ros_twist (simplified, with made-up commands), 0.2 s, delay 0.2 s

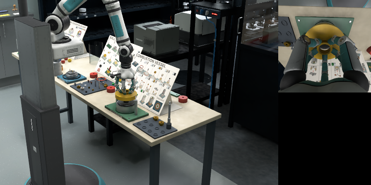R 307 -326 986, 0 0 -100, 80 60 0, 38, tips 0 -27 146, 26 -8 146, 16 21 146, -15 22 146, -25 -8 146. Base. Camera -909 -1968 1855, 57 72 -40, 78 -62 1

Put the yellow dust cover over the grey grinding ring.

twist: {linear: {x: 0.000, y: 0.002, z: -0.005}, angular: {x: 0.00, y: -0.01, z: 0.02}}
gripper: {position: 0.023}
thumb: {thumb_x: 0.000, thumb_y: 0.000, thumb_z: 0.000}
index: {index_x: 0.000, index_y: 0.000, index_z: 0.000}
middle: {middle_x: 0.000, middle_y: 0.000, middle_z: 0.000}
ring: {ring_x: 0.000, ring_y: 0.000, ring_z: 0.000}
little: {little_x: 0.000, little_y: 0.000, little_z: 0.000}
cmd_vel: {linear: {x: 0.000, y: 0.000}, angular: {z: 0.00}}
